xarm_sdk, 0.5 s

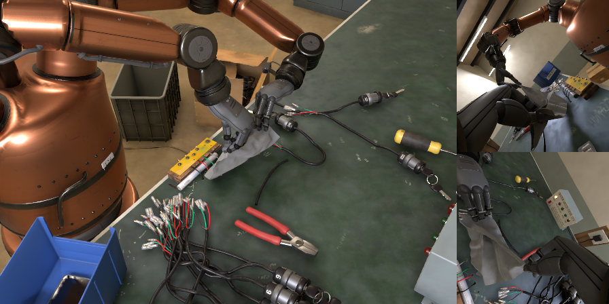R 508 137 155, -25 -8 -96, 92 30 -26, 0, tips 10 36 105, 14 43 106, 3 39 105, -10 38 102. L 471 283 78, 2 -59 -81, -2 81 -59, 0, tips 11 -33 105, 15 -44 106, 4 -42 106, -10 -38 102. Camera 933 -371 755, -47 55 -69, 79 61 -5
right.set_servo_cartesian([508.2, 137.3, 154.9, -164.8, -0.3, 108.0])
right.set_gripper_position(0)
right.move_thumb(10.2, 36.1, 105.1)
right.move_index(14.4, 43.1, 105.5)
right.move_middle(2.6, 38.7, 105.3)
right.move_ring(-10.5, 38.3, 102.4)
left.set_servo_cartesian([470.7, 283.4, 78.3, -143.8, 0.1, -178.2])
left.set_gripper_position(0)
left.move_thumb(11.5, -32.5, 105.3)
left.move_index(14.7, -44.1, 105.8)
left.move_middle(3.8, -41.8, 105.9)
left.move_ring(-10.1, -38.3, 101.8)

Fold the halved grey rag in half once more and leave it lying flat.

right.set_servo_cartesian([540.8, 137.8, 119.5, -173.4, 0.0, 109.6])
right.move_thumb(14.8, 56.9, 96.6)
right.move_index(16.2, 31.2, 100.7)
right.move_middle(3.9, 33.1, 102.5)
right.move_ring(-10.4, 39.0, 102.4)
left.set_servo_cartesian([477.6, 284.0, 57.7, -148.7, 0.2, -178.2])
left.move_thumb(14.8, -53.9, 96.8)
left.move_index(16.5, -29.7, 100.0)
left.move_middle(4.1, -35.7, 102.8)
left.move_ring(-10.0, -38.2, 101.7)
